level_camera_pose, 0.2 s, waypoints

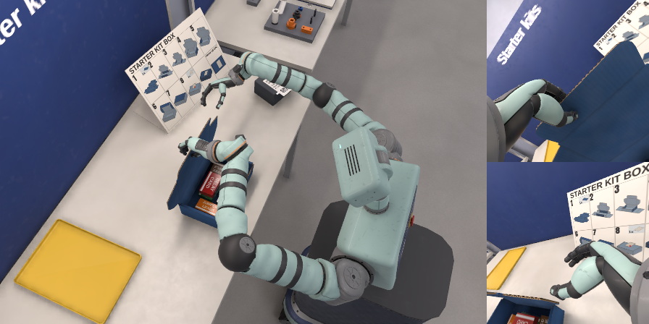R -111 1129 911, -34 43 -84, -83 28 48, 50, tips 12 8 104, 18 71 105, 3 70 105. L -158 1061 666, -39 91 15, 84 41 -35, 10, tips 13 -31 104, 17 -54 105, 3 -53 105. Base. Camera 2137, 0 86 51, 100 0 0
R472782478466543416417528548050t500500500i500500500m500500500 L460765416461591515584541465010t500500500i500500500m500500500 B500500500

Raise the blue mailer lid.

L456765418471595511588531463012t500503500i500502500m500501500
